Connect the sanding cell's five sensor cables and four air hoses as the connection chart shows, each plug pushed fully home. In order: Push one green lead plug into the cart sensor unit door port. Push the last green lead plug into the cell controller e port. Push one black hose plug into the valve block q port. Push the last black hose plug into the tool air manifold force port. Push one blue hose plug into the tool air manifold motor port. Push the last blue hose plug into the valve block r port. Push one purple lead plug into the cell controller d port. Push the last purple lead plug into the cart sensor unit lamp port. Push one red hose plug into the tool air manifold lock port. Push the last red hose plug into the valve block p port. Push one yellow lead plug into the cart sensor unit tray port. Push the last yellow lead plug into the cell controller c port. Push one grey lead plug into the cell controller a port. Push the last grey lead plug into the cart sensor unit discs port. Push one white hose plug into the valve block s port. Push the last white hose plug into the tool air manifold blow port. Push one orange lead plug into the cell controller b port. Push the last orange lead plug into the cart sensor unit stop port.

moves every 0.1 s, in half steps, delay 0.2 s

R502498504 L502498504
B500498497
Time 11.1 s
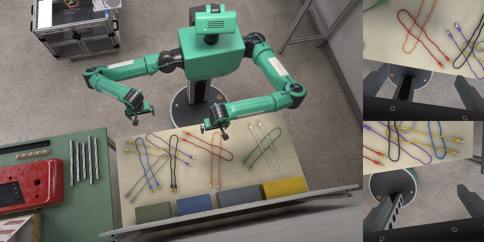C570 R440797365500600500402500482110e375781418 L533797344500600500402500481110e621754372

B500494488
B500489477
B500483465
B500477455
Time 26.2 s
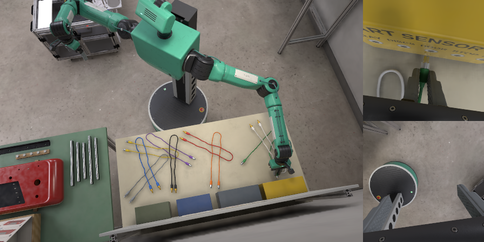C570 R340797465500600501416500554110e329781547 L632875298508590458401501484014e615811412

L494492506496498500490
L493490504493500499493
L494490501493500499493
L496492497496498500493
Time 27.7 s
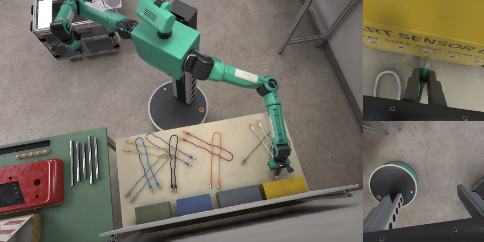C570 R340797465500600501416500554110e329781548 L631873297509588453401500483014e615812414

L502498495
L502498492
L502498492e496506489
L501496490
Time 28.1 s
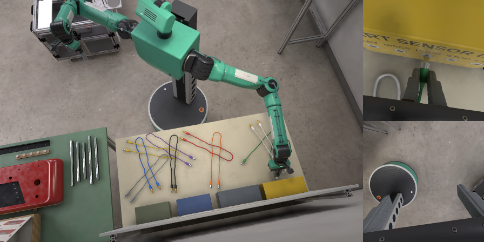C570 R340797465500600501416500554110e329781547 L631873295509588453401500483014e615811412

L502496487
L503496485
L504496482
L503498480
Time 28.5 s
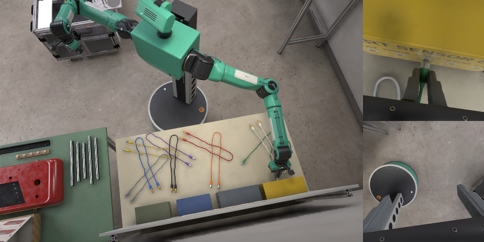C570 R340797465500600501416500554110e329781548 L632873294508588454401500483014e614812410

L504498482
L502498487496500500500
hold
hold
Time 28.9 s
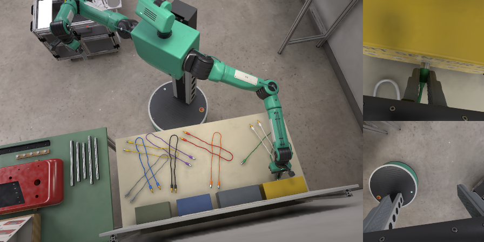C570 R340797465500600500416500554110e329781548 L632873293508589455401500483014e614811408

L502496495
L500496500496500500512
L501496502
hold
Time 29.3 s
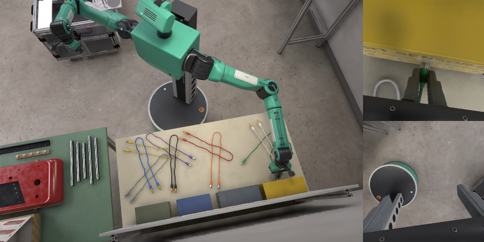C570 R340796465500600501416500554110e329781548 L632873292508588454401500483025e614811409

hold
hold
L499488507
L496474514
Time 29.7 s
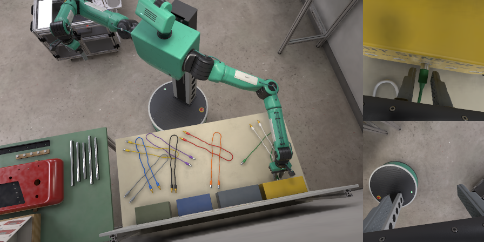C570 R340796465500600501416500554110e329781548 L632873293508588453401500483026e614812409

L489462529500502500500
L480458547500510500503
L461474562502530499500e505512563
L443494570502548499500e502516565
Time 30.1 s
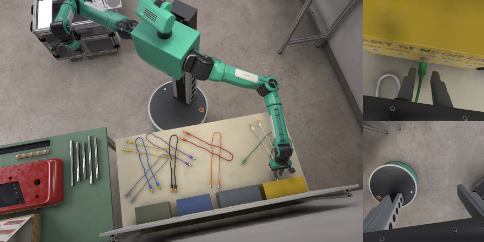C570 R340797465500600501416500554110e329781548 L630866299506588453401500486027e616811417

L428502567503556501500e499512560
L418502559504560500500e498506547
L414508552504560498500e499504535
L415516549503560501503e498504526
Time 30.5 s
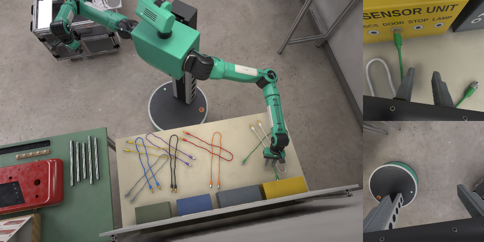C570 R340796465500600501416500554110e329781548 L615865313489589456403500526029e616814429

L421530543503556501500e498506513
L432544538503552501500e497508504
L453540523502532499500e497508499
L473528513500512500500e497508499
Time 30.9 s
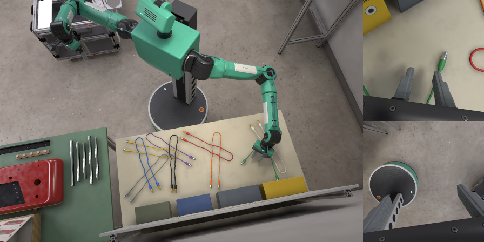C570 R340797465500600501416500554110e329782547 L598872322472590466422500563032e616815433

L488514507
hold
hold
hold
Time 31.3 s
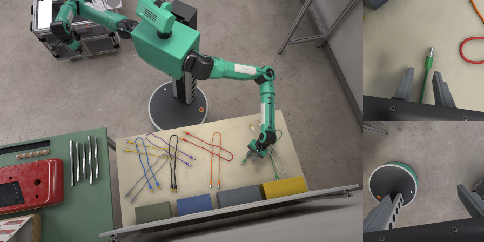C570 R340797465500600501416500554110e329782547 L594876324471590467426500567032e615816434

hold
L501498502500502500500
hold
L503500501
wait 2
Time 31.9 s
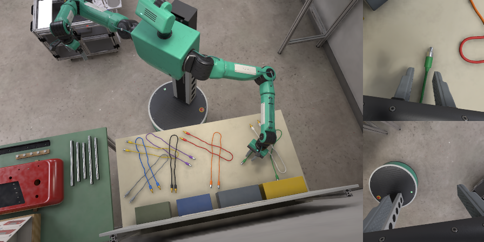C570 R340797465500600501416500554110e329782547 L594876324470590468426500568032e615816433

hold
L483518498502502499492
L468536492502504499500
L471542489502504499500e496512477
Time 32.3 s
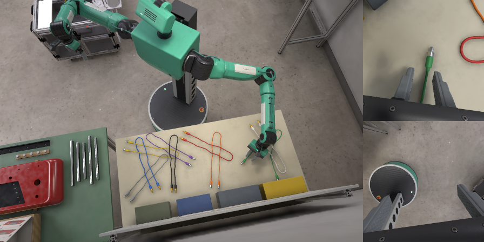C570 R340797465500600501416500554110e329782547 L593878324470590468427500568032e615816432

L481538490
L492522493
L497508499500500500476
hold
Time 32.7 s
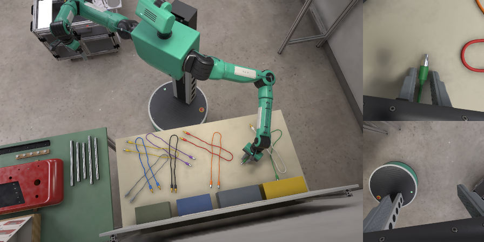C570 R340797465500600501416500554110e329782547 L588886321470591470428499570024e615818428

hold
hold
L501498502
L501486502
L498470501
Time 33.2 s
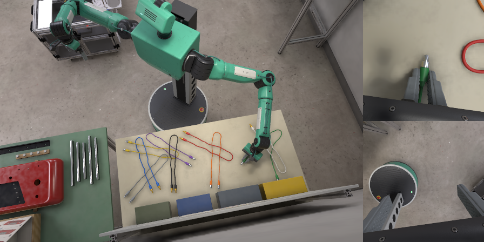C570 R340797465500600501416500554110e329782547 L588886321470591470428499570013e615818428

L492444502498498501500e504488507
L481424503498494501500e504486511
L463416504500478500500e506482511
L445418500500460500500e505486504
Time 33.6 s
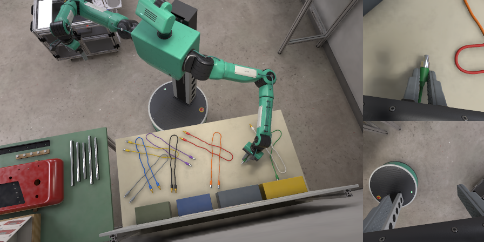C570 R340797465500600501416500554110e329782547 L586875321471590469427500568013e616815430

L427438488500452500500e504490482
L414458472500450500500e501494447
L408482462501450502500e499488419
L409496454501450502500e495482400
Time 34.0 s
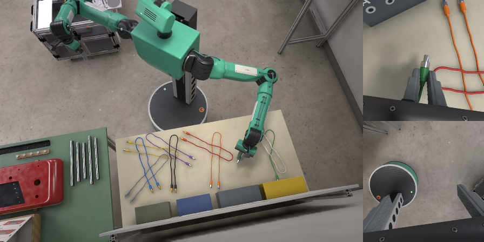C570 R340797465500600501416500554110e329782547 L571861318484591461408501539013e616813425

L416504451501452502500e491460384
L423508447499452503500e487418368
L438514441498454501500e475394359
L456518437500462500500e460404369
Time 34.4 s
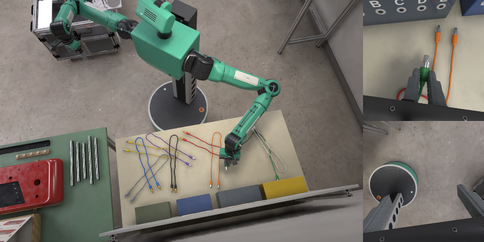C570 R340797465500600501416500554110e329781548 L552862307499591458400500503013e614802399

L471520431501476502500e454432393
L484524434499488503500e456458417
L494528444
L500528459
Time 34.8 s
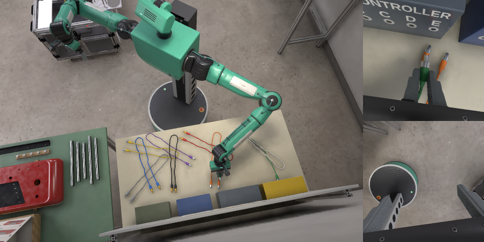C570 R340797464500600501416500554110e329781548 L545868292508591459401500483013e605786375

L503522476
L503514489500500500500
L501504497
hold
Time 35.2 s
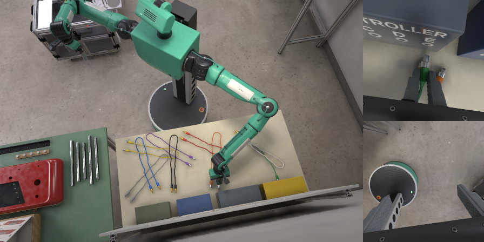C570 R340796465500600501416500554110e329781548 L545873285507591458402500483013e600783369

L501498502
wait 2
L501498497497500499500
L503496494
L506496490497500499500
